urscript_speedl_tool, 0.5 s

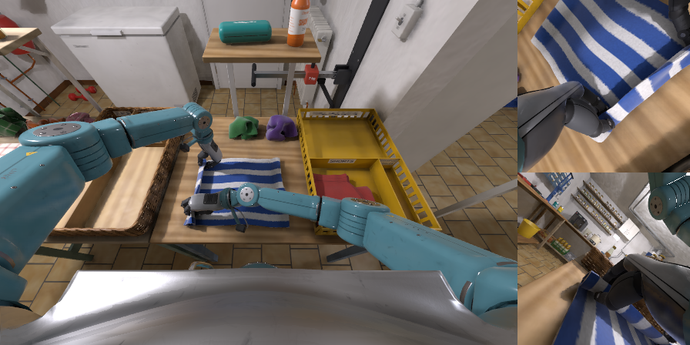R -219 557 199, -57 82 0, -82 -57 0, 2, tips 16 40 123, 21 56 125, 4 58 125. L -219 558 395, -61 79 0, -79 -61 0, 1, tips 16 -37 124, 22 -53 125, 4 -53 124. Base. Head 0 57. Camera 580, 0 84 54, 100 0 0

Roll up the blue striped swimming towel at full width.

speedl(in_tool([0.001, 0.000, -0.001, 0.17, 0.00, 0.00]), a=5) # right
rq_move(255) # right
set_thumb([0.000, 0.003, 0.000]) # right
set_index([0.001, -0.002, 0.000]) # right
set_middle([0.000, 0.000, 0.000]) # right
speedl(in_tool([0.000, -0.003, -0.003, 0.21, -0.01, 0.01]), a=5) # left
rq_move(255) # left
set_thumb([-0.002, 0.008, 0.004]) # left
set_index([-0.001, -0.007, 0.002]) # left
set_middle([-0.001, -0.002, 0.001]) # left
set_base([0.000, 0.000, 0.000])
set_head([0.00, 0.00])
